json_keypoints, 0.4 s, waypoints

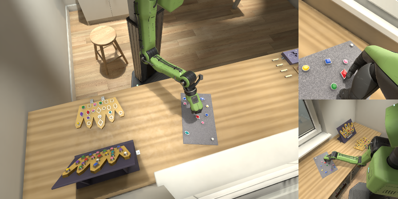R 546 -239 50, 8 10 -99, 92 -39 4, 15, tips 15 26 124, 15 68 125, 6 43 74, -10 40 66. Base. Camera 579 -661 882, -29 30 -91, 71 71 0
{"arm": {"points": [536.6, -250.9, 169.5, 530.3, -232.4, 49.9, 562.1, -246.0, 51.1], "thumb": [14.9, 26.1, 124.4], "index": [15.4, 68.2, 125.2], "middle": [5.9, 43.3, 73.9], "ring": [-9.6, 40.2, 65.7]}, "base": [0.0, 0.0, 0.000]}

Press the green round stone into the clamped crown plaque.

{"arm": {"points": [538.0, -245.6, 167.2, 531.1, -226.2, 47.7, 563.0, -239.8, 48.7], "thumb": [15.1, 25.5, 124.7], "index": [15.2, 68.1, 125.2], "middle": [5.7, 43.3, 73.4], "ring": [-9.7, 40.3, 65.2]}, "base": [0.1, -0.1, 0.000]}
